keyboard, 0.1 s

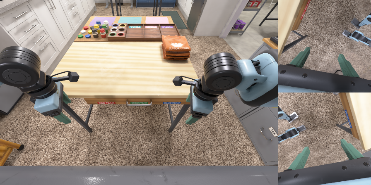R 198 395 212, 0 100 4, 24 -4 97, 89. L -272 377 202, 0 100 0, 35 0 -94, 80. Base. Head 0 53. Camera 1269, 0 80 61, 100 0 0

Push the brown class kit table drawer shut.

R> d15 r2 s6 k1 e1 z4
